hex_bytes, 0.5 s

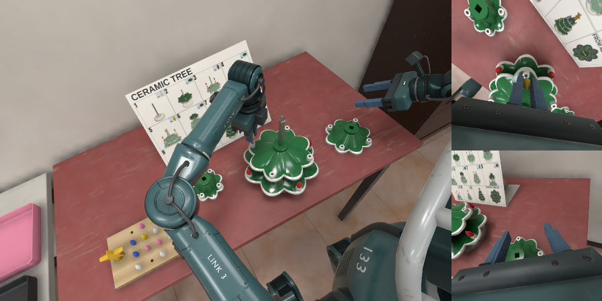R 339 569 544, -70 53 48, 57 0 82, 65. L -9 553 422, 0 100 0, 49 0 87, 14. Base. Camera 1518, -12 82 56, 99 15 0

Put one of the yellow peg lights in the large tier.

8008008008008008006967F17EF898800800800E9B800800800
